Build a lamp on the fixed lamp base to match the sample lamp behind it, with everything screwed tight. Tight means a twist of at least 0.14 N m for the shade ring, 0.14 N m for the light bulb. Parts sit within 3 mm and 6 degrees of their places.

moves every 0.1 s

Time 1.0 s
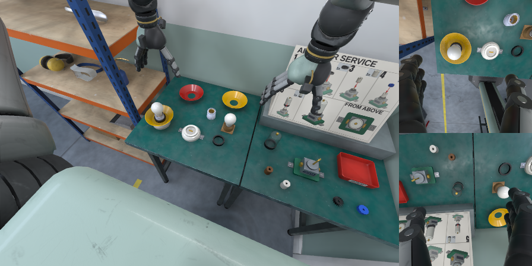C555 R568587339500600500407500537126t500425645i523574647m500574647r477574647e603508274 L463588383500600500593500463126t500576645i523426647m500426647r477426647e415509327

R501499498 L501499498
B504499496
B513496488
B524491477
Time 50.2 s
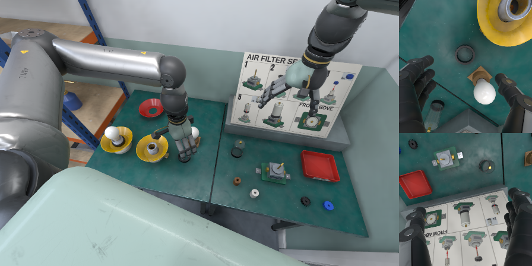C555 R568590339500600500407500537126t500425645i523574647m500574647r477574647e604510275 L482636333500600500453500588098t500558645i523443647m500442647r477443647e413547337

hold
hold
hold
hold
Lt500503500i500492499m500497500r500492499
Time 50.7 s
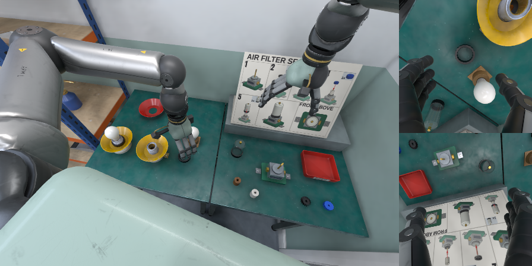C555 R568589339500600500407500537126t500425645i523574647m500574647r477574647e603510275 L483636333500600500453500588100t500559645i523442647m500442647r477442647e413547337

Lt500508501i500482497m500492501r500477495
Lt500510501i500470492m500488500r500464488
Lt500513500i500466485m500488500r500468486
Li500474486m500492499r500480489
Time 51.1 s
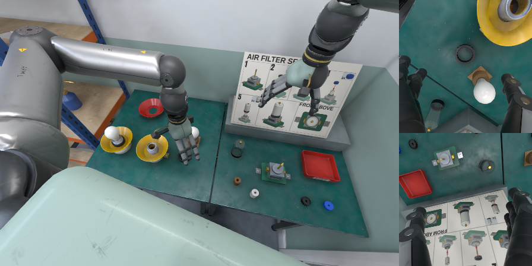C555 R568589339500600500407500537126t500425645i523574647m500574647r477574647e603510275 L482636333500600500453500588126t500571646i523408637m500428647r477406635e413547337

Lt500506499i500485490r500490493
Lr500494495
Li500498498
Lt500499500m500502500
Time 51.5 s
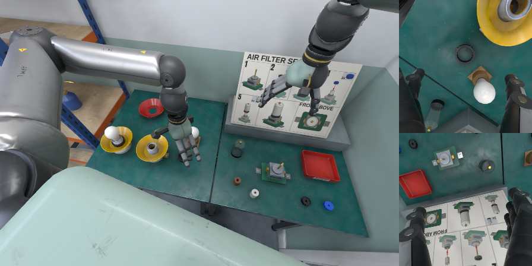C555 R568589339500600500407500537126t500425645i523574647m500574647r477574647e603510275 L482636333500600500453500588126t500575645i523399631m500426646r477399630e413547337

L500501499t500497501i500499499m500505502r500499499
L500503498t500499500m500501500e503497501
Re499501502 L500506498t500497500m500503500
L500508498t500495499m500505499e504497501
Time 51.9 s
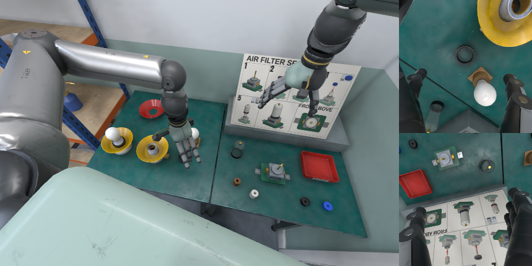C555 R568591339500600500407500537126t500425645i523574647m500574647r477574647e604510276 L482639333500600500453500588124t500572646i523400631m500430647r477399631e413548337

Re497504501 L500511498t500492499m500508499
L501511499t500490499m500509499e505497502
Re497504501 L500514497t500490500m500510500
L502510499t500492500m500505500e506497502
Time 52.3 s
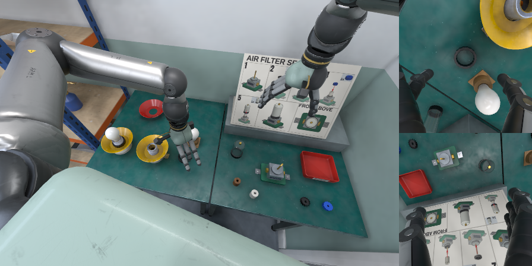C555 R568590339500600500407500537126t500425645i523574647m500574647r477574647e604509275 L482644333500600500453500588101t500561645i523400631m500442646r477399631e414547337

Re498504501 L500513498t500494500m500506500
L501512500t500494500m500505500e505502502
L499516498t500493500m500505500
L501514500t500492499m500505500
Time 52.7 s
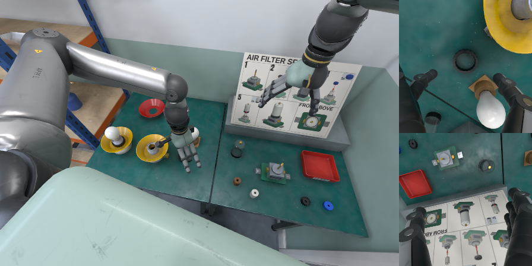C555 R568590339500600500407500537126t500425645i523574647m500574647r477574647e604510275 L483650333500600500453500588089t500554645i523400631m500447646r477399631e416549338

L500517498t500492500m500505500
L501515499t500493500m500505500
L500513499t500494500m500505500
L500511499m500505500
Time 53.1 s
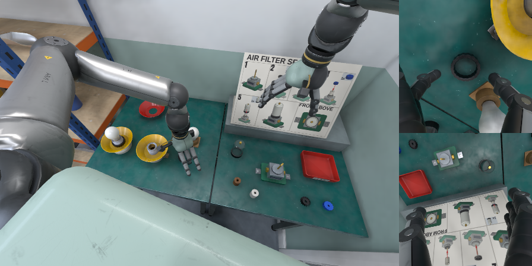C555 R568590339500600500407500537126t500425645i523574647m500574647r477574647e604510275 L483657333500600500453500588076t500547645i523400631m500453646r477399631e417553338

L500511499t500501500m500505500
L501509499t500499500
L501508498
L500507499t500501500
